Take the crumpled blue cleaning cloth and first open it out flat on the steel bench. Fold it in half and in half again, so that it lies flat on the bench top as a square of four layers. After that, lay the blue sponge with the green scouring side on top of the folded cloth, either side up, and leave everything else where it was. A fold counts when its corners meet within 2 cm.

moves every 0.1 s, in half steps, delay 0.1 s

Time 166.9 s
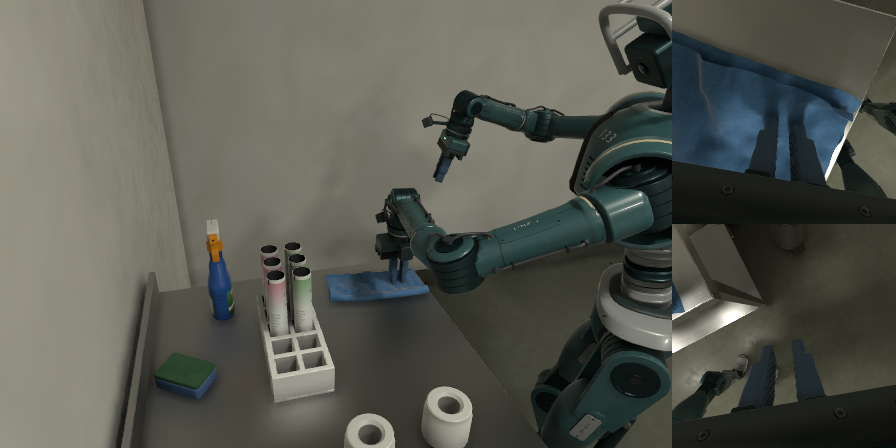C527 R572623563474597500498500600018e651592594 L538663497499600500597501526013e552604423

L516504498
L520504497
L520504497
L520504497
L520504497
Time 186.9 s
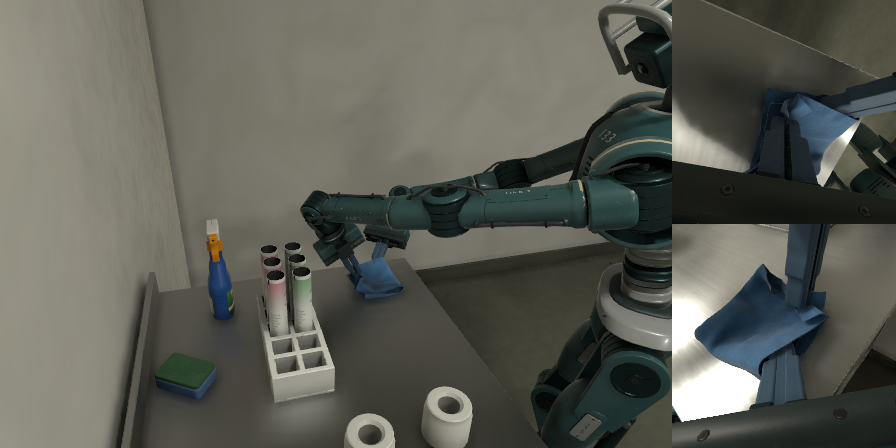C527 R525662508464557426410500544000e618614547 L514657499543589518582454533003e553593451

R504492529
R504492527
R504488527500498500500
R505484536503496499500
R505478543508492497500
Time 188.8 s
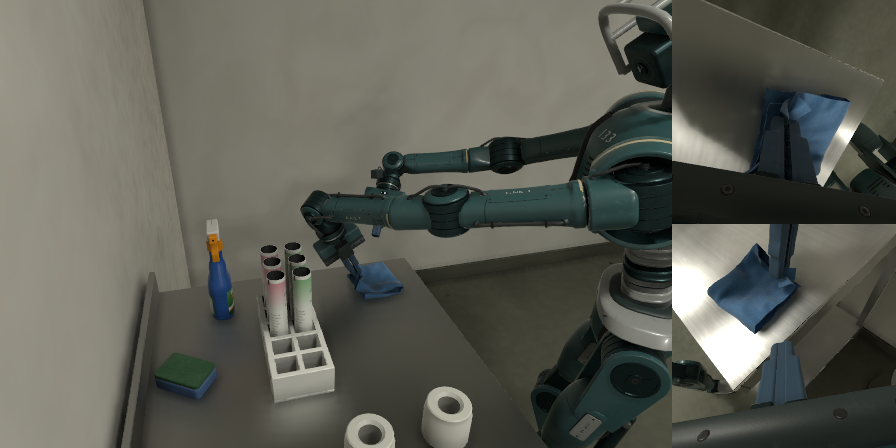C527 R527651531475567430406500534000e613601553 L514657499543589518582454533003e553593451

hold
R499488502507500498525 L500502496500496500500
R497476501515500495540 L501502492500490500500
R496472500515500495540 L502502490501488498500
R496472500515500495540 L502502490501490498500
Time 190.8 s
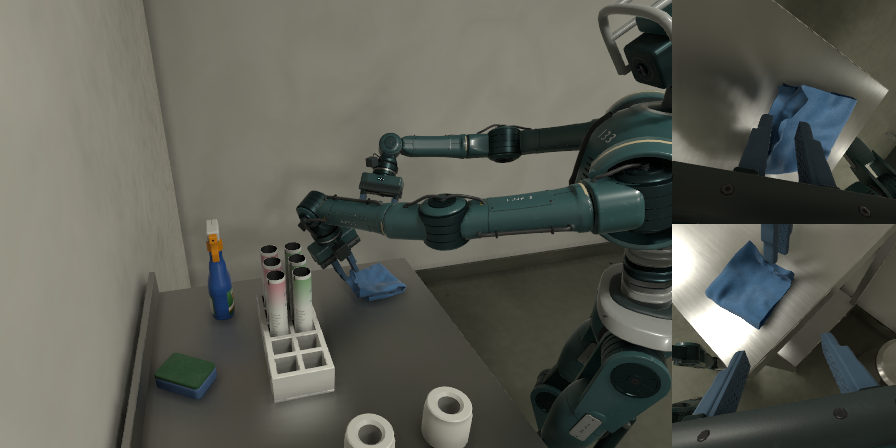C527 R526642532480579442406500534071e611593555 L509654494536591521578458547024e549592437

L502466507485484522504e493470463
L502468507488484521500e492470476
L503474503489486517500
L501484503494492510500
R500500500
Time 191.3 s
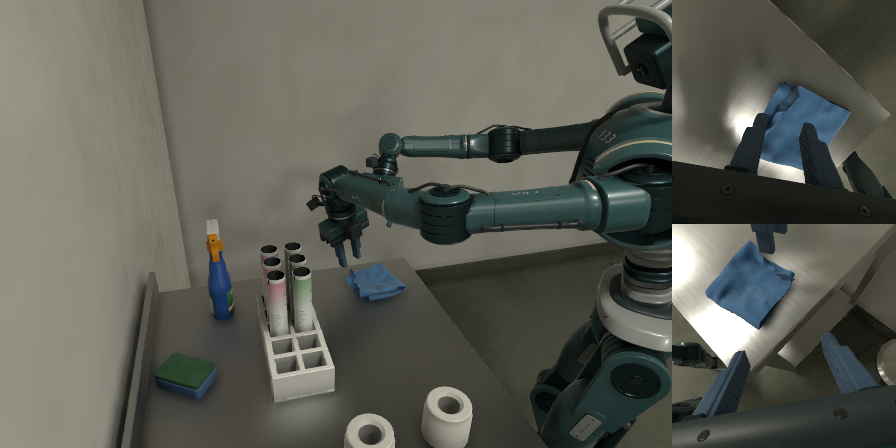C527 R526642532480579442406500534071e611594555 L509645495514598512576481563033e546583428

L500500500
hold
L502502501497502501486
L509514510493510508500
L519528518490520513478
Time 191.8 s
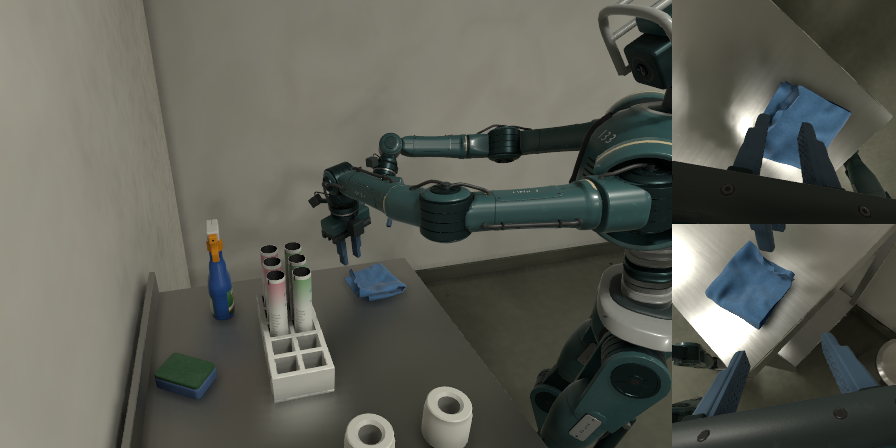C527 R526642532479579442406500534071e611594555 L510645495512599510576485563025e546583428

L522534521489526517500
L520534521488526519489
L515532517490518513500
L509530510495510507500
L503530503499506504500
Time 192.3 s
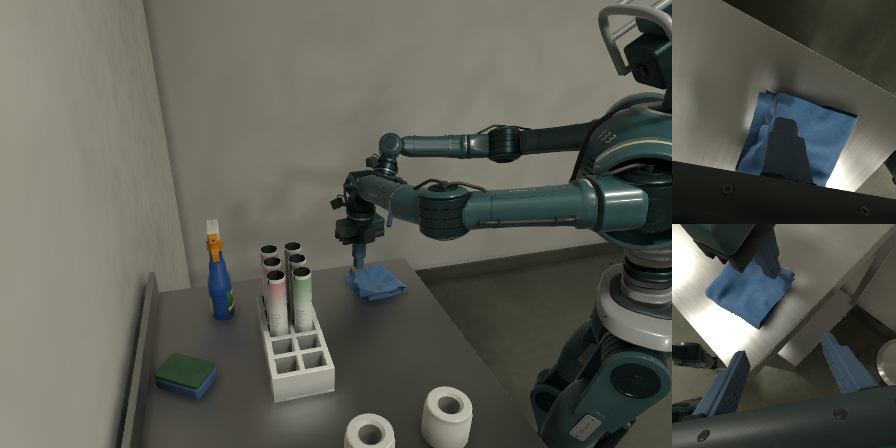C527 R526642532480579442406500534071e611594555 L515654500499600499588502547000e547585434

L502530501499502502500
L500528500
L500526500
L500516500
hold
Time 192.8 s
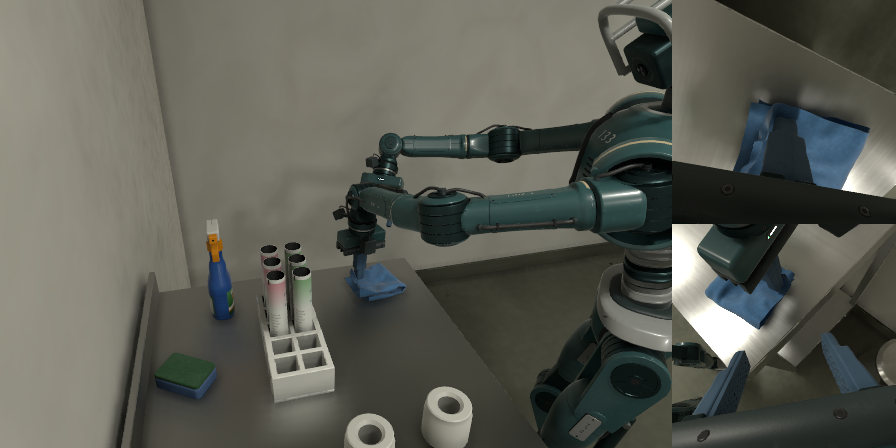C527 R526642532480579442406500534071e611594555 L515662501498600499589503546000e548589435

L500500500
hold
hold
L500502500
L500504500
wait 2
L496502499500500500510
L493502495500500500517
L491502495
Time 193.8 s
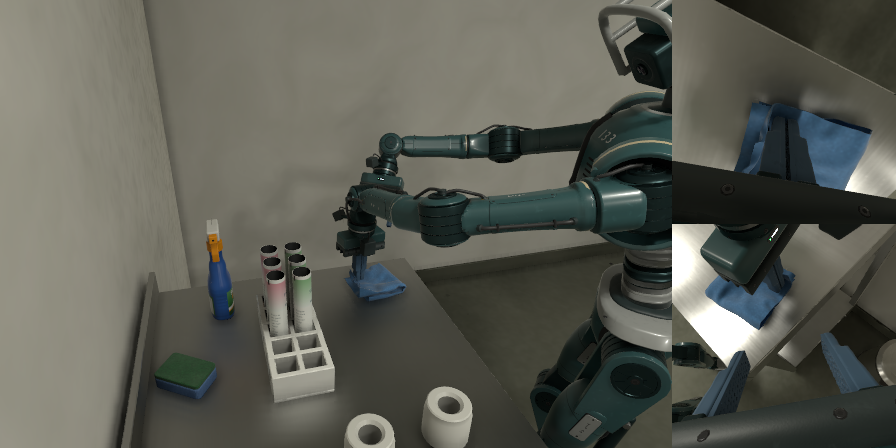C527 R526642532479579442406500534071e611594555 L514662500497600499589503546006e548589435

L491504495500500500515
L491504496
L493504497498500499509
L491504495
L493504495500500500509
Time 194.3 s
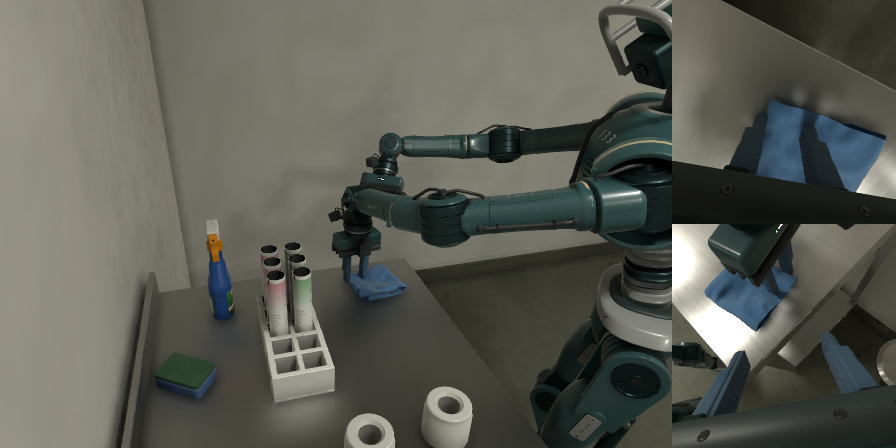C527 R526642532479579442406500534071e611594555 L512662499497600499589503546034e548589436

L491504495
L491500495
L495484496
L499464497
L503452497e494470489
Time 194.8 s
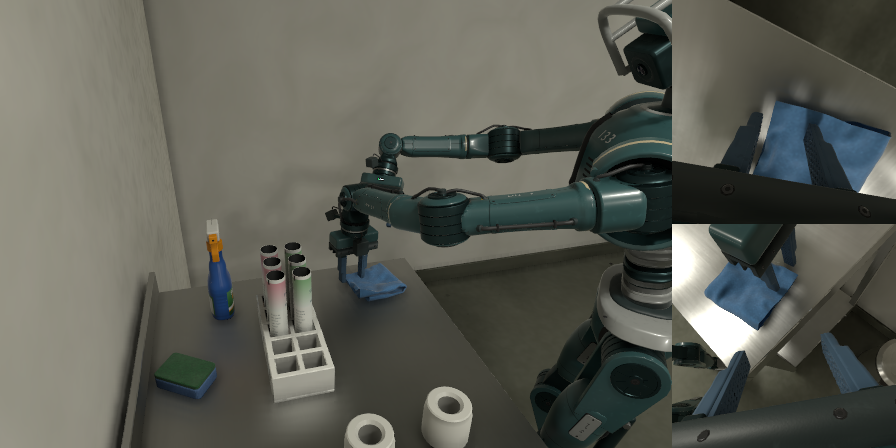C527 R526642532480579442406500534071e611594555 L510659498497600499589503546042e548589435

L510450495e494468483
L525448486501500498500e493472469
L537448478501500496500e494476455
L537454476501500496500e496476455
L533468481501500496500
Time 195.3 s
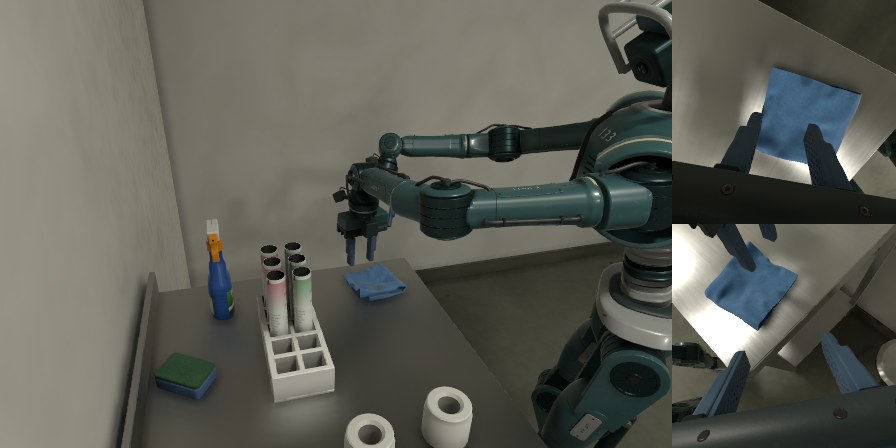C527 R526642532480579442406500534071e611593555 L516645494498600500589502546042e546581427

L519484490
hold
hold
hold
L507508481500512500520
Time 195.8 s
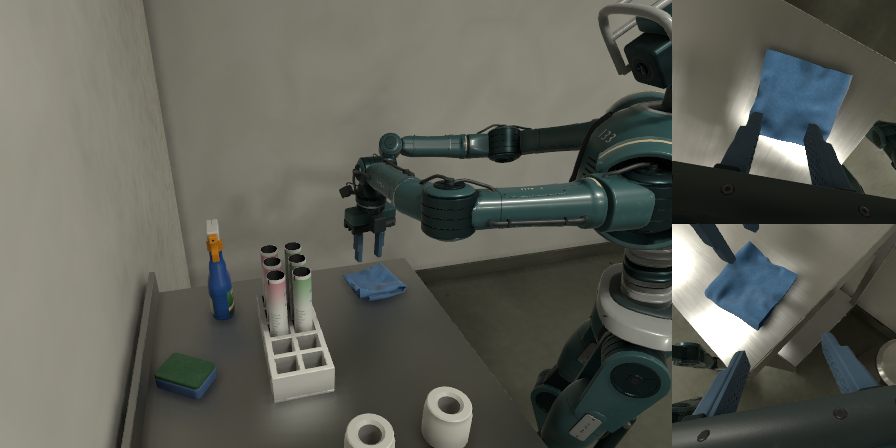C527 R526642532480579442406500534071e611593555 L520642492499600500589500546042e546579422

L513518462500526500540
L514522454501530498540
L515522455499530497540
L514520458498530499539
L512518464500526500500
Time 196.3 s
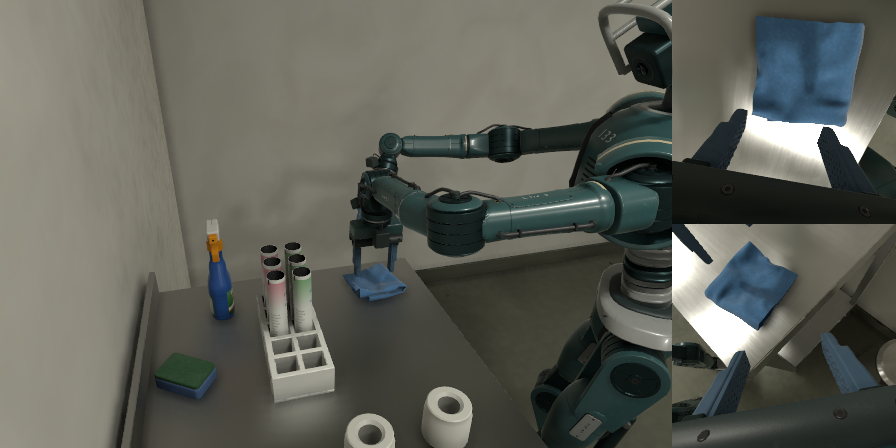C527 R526642532480579442406500534071e611593555 L523647482500600500597500523075e547580413

L506510479500514500500
hold
L502500501
hold
L500502500500500500503
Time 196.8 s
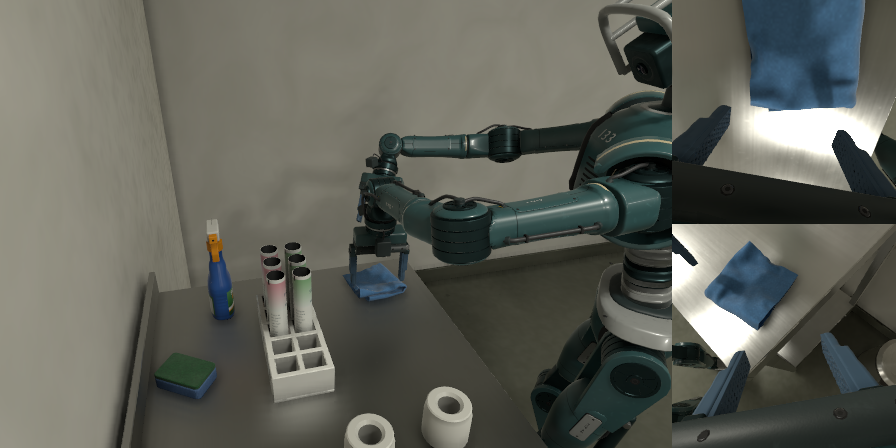C527 R526642532480579442406500534071e611593555 L524649479500600500599500514101e548581408

L499516502501498498500
L500532504
L500536504501498498500
L499532504
L499530502
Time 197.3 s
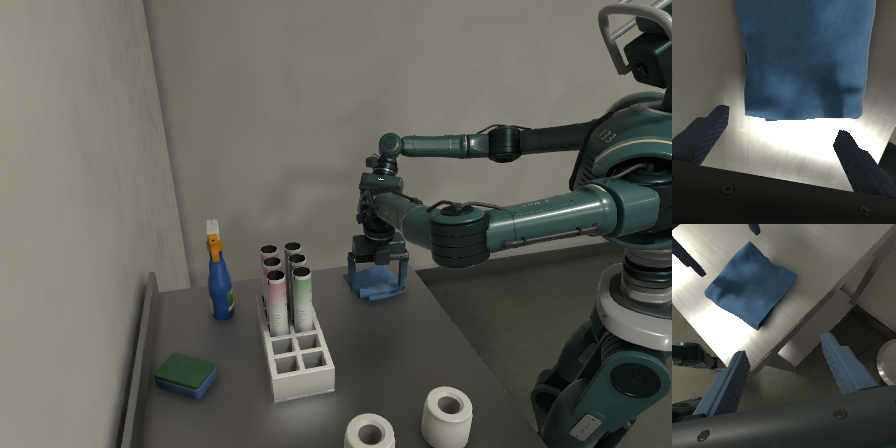C527 R526642532480579442406500534071e611593555 L524655479501600500599499516104e548584409

L500528500e499508508
L501526498e499506508
L500524500e500508506
L500516500
hold
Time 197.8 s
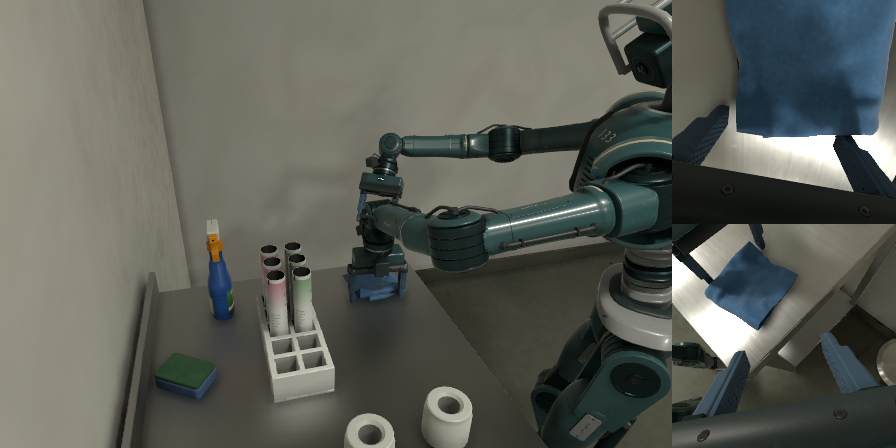C527 R526642532479579442406500534071e611593555 L524663479501600500599499516104e548586411

hold
hold
L500502500
L500504500
hold
hold
L500504500
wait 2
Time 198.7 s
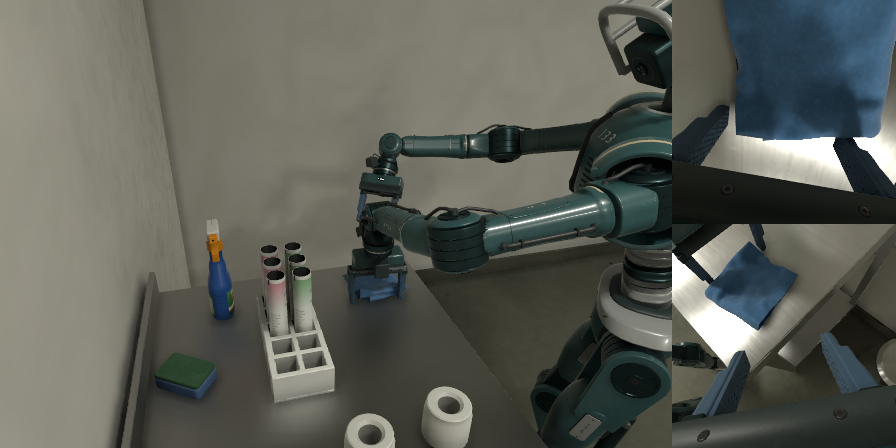C527 R526642532479579442406500534071e611594555 L524663479501600501599499516104e548587411

L503506499500500500496
L506506500500500500490
L508504501
L508504501498500499494
L506504500
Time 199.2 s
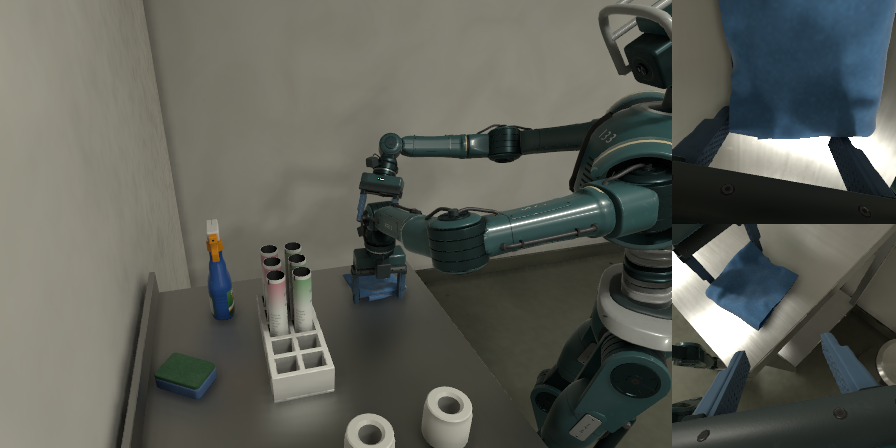C527 R526642532479579442406500534071e611594555 L525663480501600501599499516090e548587411

L509504499500500500490
L509504499
L506504500500500500496
L506504500
L508504501
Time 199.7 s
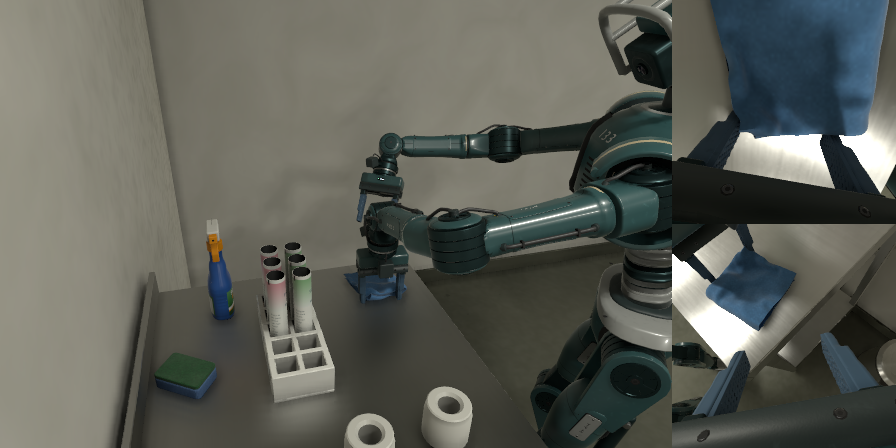C527 R526642532479579442406500534071e611594555 L527663480501600501599499516076e548587411

hold
hold
hold
L498496499498500499506
L498488499498500499509
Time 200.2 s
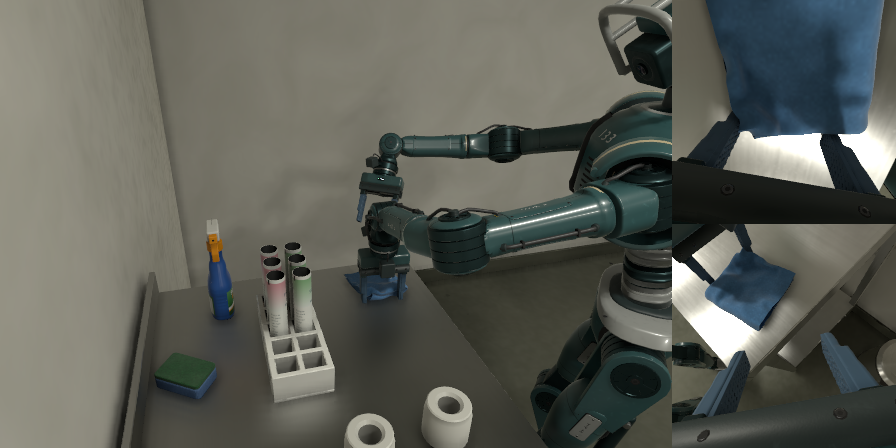C527 R526642532479579442406500534071e611594555 L527663480502600501599498516076e548587411

L496478505499498502500
L495468509499496502506
L495458513500494500500
L495452518500492500505
L495446519499492502500
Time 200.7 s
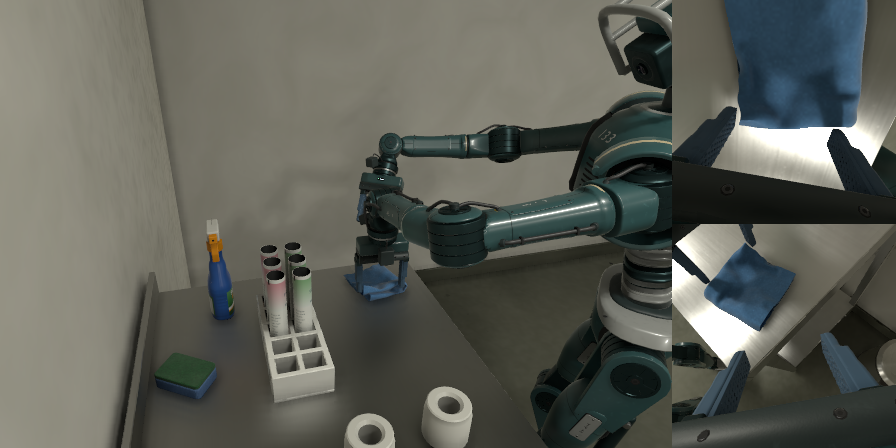C527 R526642532480579442406500534071e611594555 L526655482501600500598499519095e547584411

L495448518499492502504
L496454516499492502500e496472509
L497462514500494500500
L497478507500496500500
L499494502
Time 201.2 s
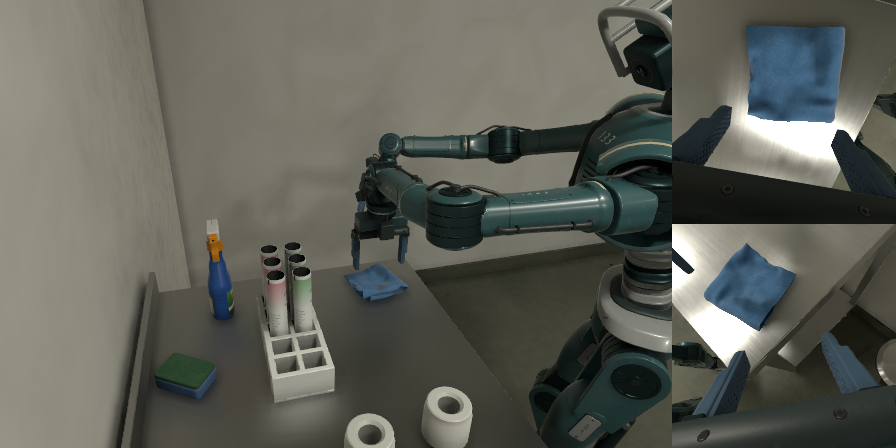C527 R526642532479579442406500534071e611594555 L525642486500600500597500526100e546578414

L500500500
hold
L500502500500498500487
L505516493501486498500
L511528487501474496475
L515534484501468496500
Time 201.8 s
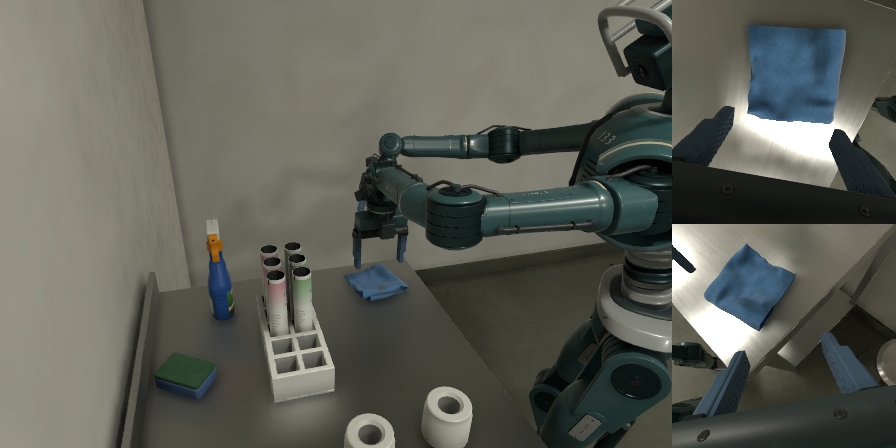C527 R526642532479579442406500534071e611594555 L526643486500600500595500531090e546579414

L515536484503466499481
L513536484503466499500
L512534485501468496495
L508532490501480498500
L504530495500492500500
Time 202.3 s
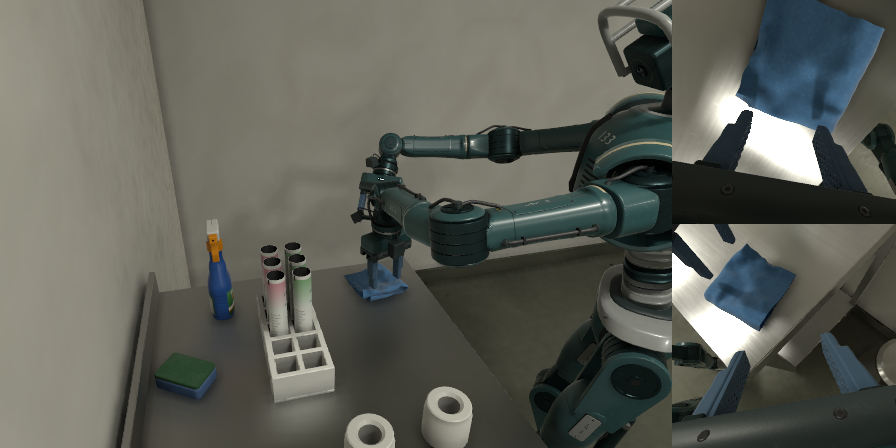C527 R526642532480579442406500534071e611594555 L529653482503600502581497559060e548583409

L503528497
L503528499
L500530500
L498528499
L500516500
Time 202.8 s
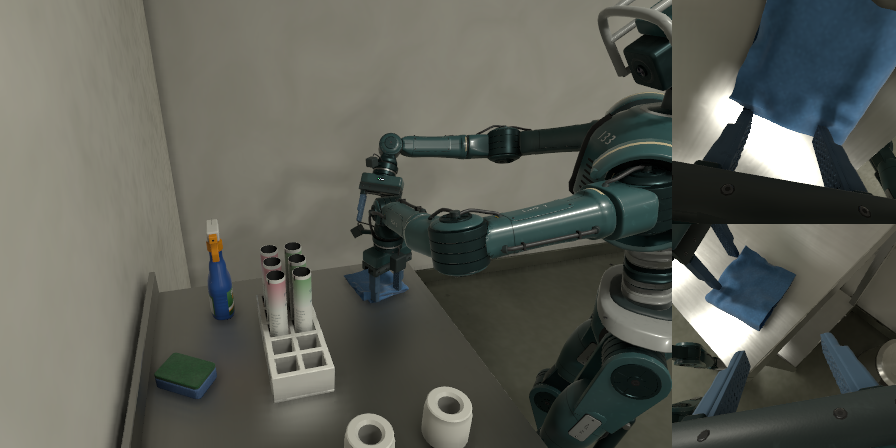C527 R526642532480579442406500534071e611594555 L530661481503600502579496562060e548587410

hold
hold
L502506501501500498503
L504506501501500498506
L504506501
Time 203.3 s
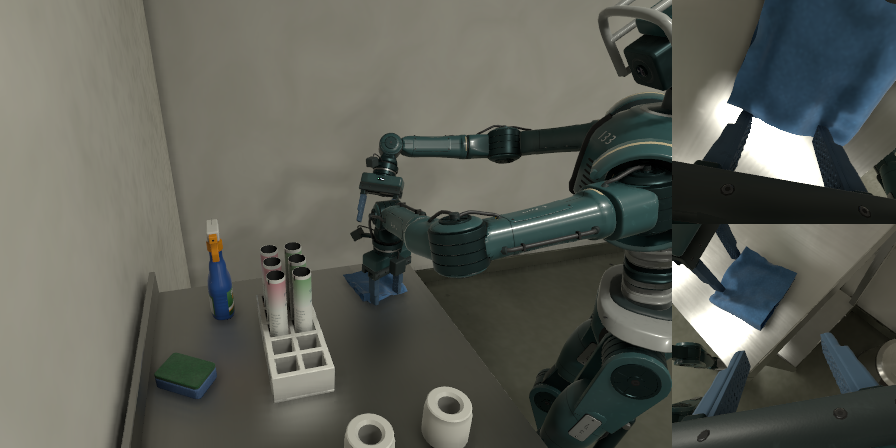C527 R526642532479579442406500534071e611594555 L530662481502600502579497562063e548588410

L504506501501500498504
L506506502
L506506500499500497503
L506506502
L504506501
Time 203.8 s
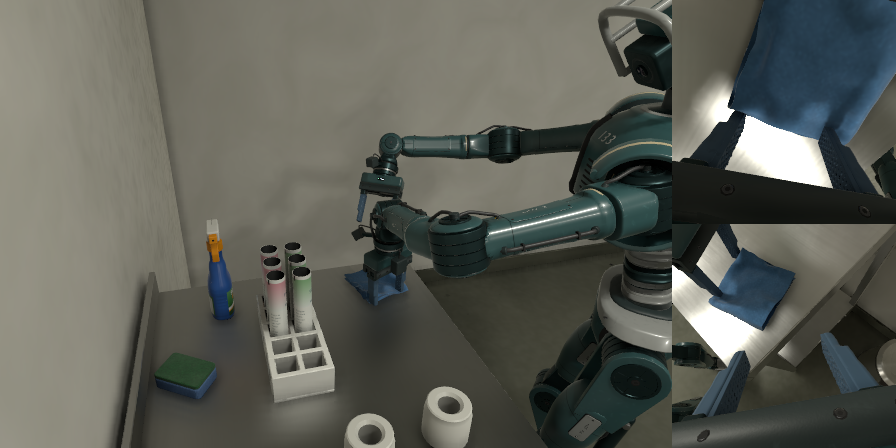C527 R526642532479579442406500534071e611594555 L531662482502600502578497562073e548588410

hold
hold
L506506502501500498503
L507504503501500498507
hold
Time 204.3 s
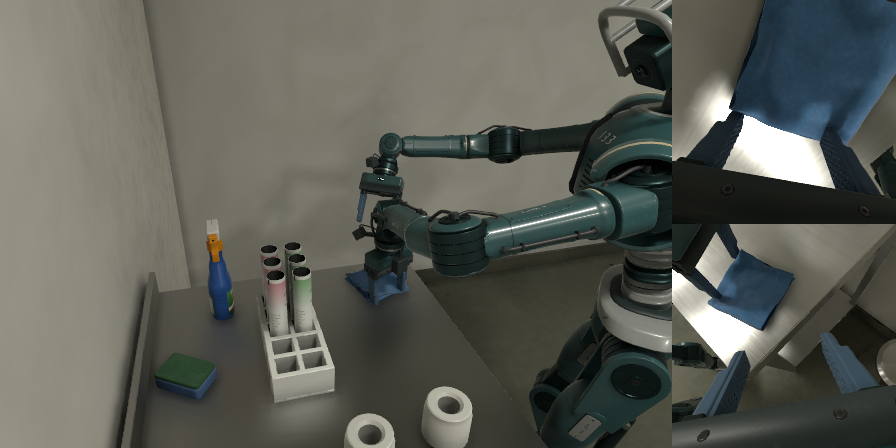C527 R526642532479579442406500534071e611594555 L531662482502600502578497562079e548588411

L504502501
L504488501e499490502
L502472501e499484497
L499464502e498478493
L499462502500502500503
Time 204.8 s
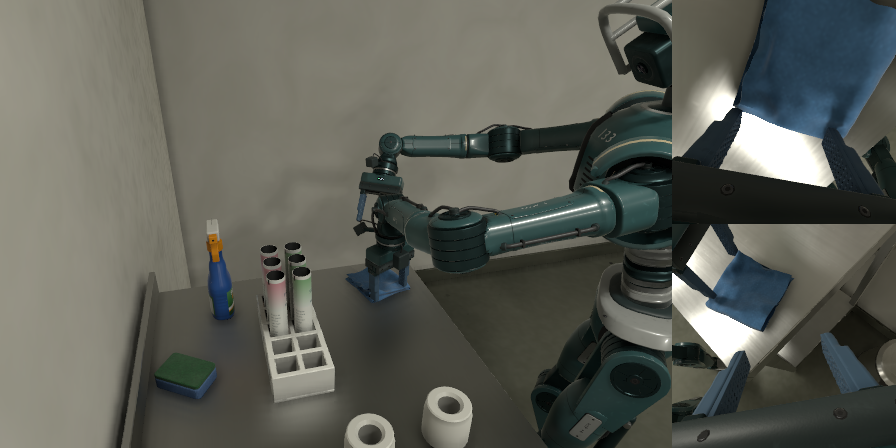C527 R526642532480579442406500534071e611593555 L532658482503600502578496562080e548586410

L494464504500508500500
L490466505500516500504
L487468506499524502500
L483470511499530504504
L482470512497532503500
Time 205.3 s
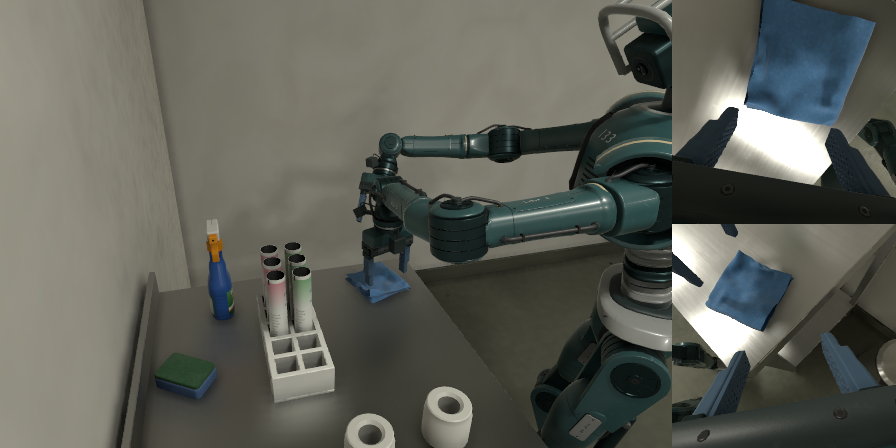C527 R526642532480579442406500534071e611594555 L529649484502600502587497550091e547582411

L483472511497530503503
L484474509499526502500
L486480508499522502500
L492488505499514502500
hold
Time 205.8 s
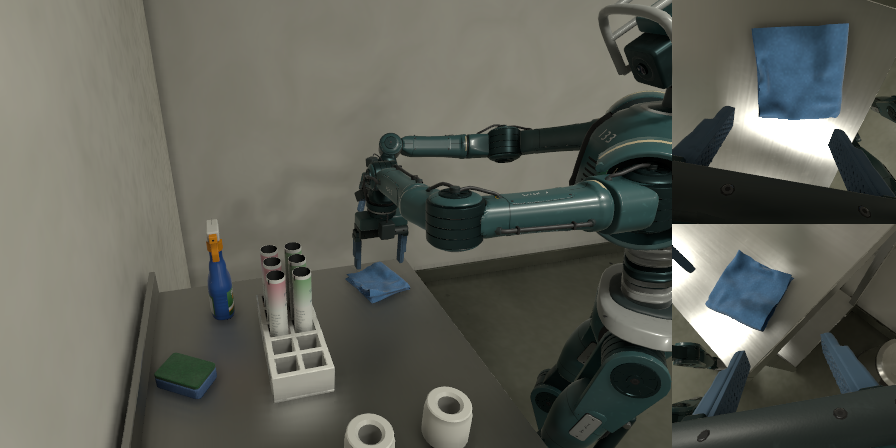C527 R526642532479579442406500534071e611593555 L525642486500600500596500527094e546579414

hold
hold
R515494512503510499500 L501496470500498500497
R531486525505522498500 L502492441500500500494
R545480534506530496500 L505488420500500500500
R550478537507534494500 L505486405
